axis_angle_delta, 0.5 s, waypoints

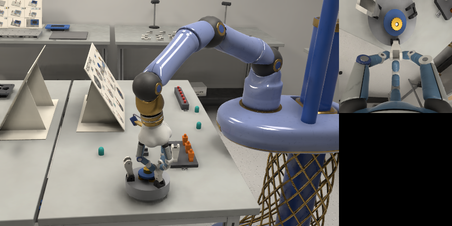R 486 367 951, -18 -12 -98, -98 -6 18, 20, tips 0 -22 146, 18 12 146, -9 6 142. Base. Camera 621 1336 1526, -15 -91 -39, -99 14 4

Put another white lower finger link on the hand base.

position: -0.7 -0.5 -0.4; rotation: 0.59 -0.81 -0.01 6.9; gripper: 0.4; thumb: 0.0 0.8 -0.3; index: -0.7 -1.2 -0.5; middle: -0.1 0.0 0.1
base: 0.0 0.0 0.0
